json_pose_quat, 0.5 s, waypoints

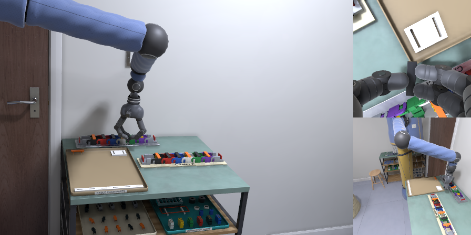R 787 -310 65, -2 5 -100, -33 94 5, 7, tips 0 -16 159, 15 13 160, -15 13 160. Base. Camera -618 -1372 717, 83 48 -29, 52 -85 10
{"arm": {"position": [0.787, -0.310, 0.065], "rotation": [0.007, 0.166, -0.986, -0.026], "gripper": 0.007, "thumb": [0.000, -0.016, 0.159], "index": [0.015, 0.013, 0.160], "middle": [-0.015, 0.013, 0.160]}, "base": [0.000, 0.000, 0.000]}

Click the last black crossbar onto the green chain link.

{"arm": {"position": [0.873, -0.262, 0.061], "rotation": [0.008, 0.415, -0.910, -0.021], "gripper": 0.000, "thumb": [0.000, -0.011, 0.156], "index": [0.015, 0.009, 0.159], "middle": [-0.015, 0.010, 0.159]}}
